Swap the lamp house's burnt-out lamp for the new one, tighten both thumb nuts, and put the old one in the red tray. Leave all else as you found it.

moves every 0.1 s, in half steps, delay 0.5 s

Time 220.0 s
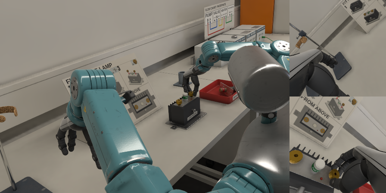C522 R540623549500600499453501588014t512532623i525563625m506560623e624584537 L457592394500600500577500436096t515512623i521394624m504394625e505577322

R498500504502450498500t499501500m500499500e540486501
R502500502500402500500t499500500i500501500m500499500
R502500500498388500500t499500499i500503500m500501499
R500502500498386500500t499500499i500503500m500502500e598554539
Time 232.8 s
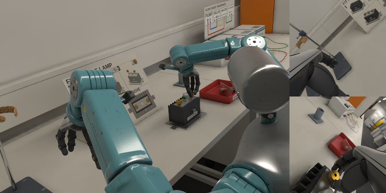C522 R539623549500600500562500579015t509531624i524562625m506561624e596575528 L457592394500600500577500436096t515512623i521394624m504394625e505578322

R500480500500488500500t502496500i500505500m500505500
R500468500500478500500t505495501m500505501
R500460498500470500500t505497501i500503501
R504454497500466500500t504499500i500502501e531478494
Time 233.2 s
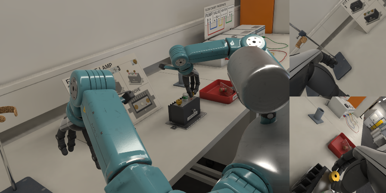C522 R539623550500600500562500579019t507528624i524563625m506562624e596575528 L457592395500600500577500436096t515512623i521394624m504394625e505578322

R511452491500464500500t502499500i500503501m500503501
R520456484500464500500t502493500i500508500m500508500
R527462477500462500500t501488500i500513500m500513500
R532466474500462500500t501484500i500516500m500516500
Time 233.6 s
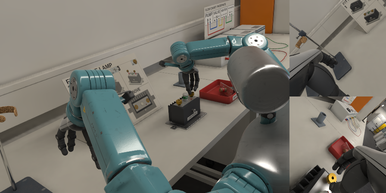C522 R539618550500600500555500584028t510524624i524568625m506568624e597574528 L457592395500600500577500436096t515512623i521394624m504394625e505578322

R534466470500462500500t500483500i500517500m500517500
R536466470498462500500t500482500i500517500m500517500
R536466472498464500500t500482499i500515499m500517500
R532468474500466500500t500488498i500511498m500513500
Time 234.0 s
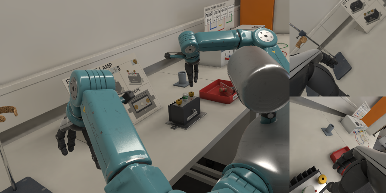C522 R541609548500600500531500595036t514521625i524572626m506572625e606570527 L457592394500600500577500436096t515512623i521394624m504394625e505577322

R527472475500468500500
R523478481498474500500
R518484486498482500500
R509490491500488498500
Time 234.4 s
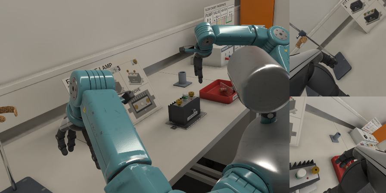C522 R548601542500600500503500600079t515500625i524595626m506594626e618570528 L457592394500600500577500436096t515512623i521394624m504394625e505577322

R505494495500492498500e501506504
Re499508506
hold
hold
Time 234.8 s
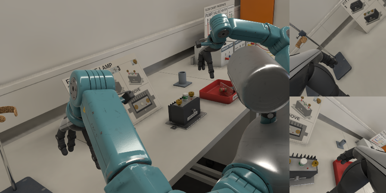C522 R555595537500600500479500598096t515489623i524605624m506606626e627571529 L457592394500600500577500436096t515512623i521394624m504394625e505577322

hold
hold
hold
hold
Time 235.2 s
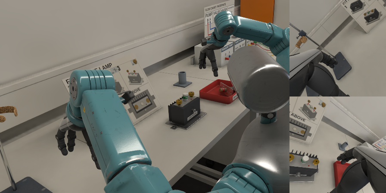C522 R556593535500600500473500596096t515488623i524605624m506607626e628573530 L457592394500600500577500436096t515512623i521394624m504394625e505577322

hold
hold
hold
hold
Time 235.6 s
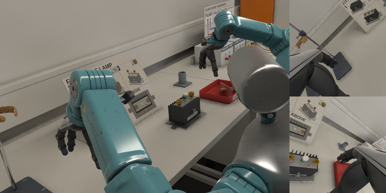C522 R556594535500600500473500596096t515488623i524605624m506607626e628573530 L457592395500600500577500436096t515512623i521394624m504394625e505577322

hold
hold
hold
hold
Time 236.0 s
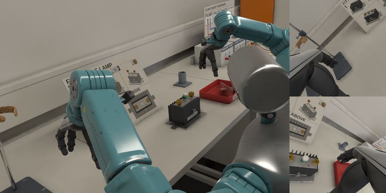C522 R556594535500600500473500596096t515488623i524605624m506607626e628573530 L457592395500600500577500436096t515512623i521394624m504394625e505577322

done
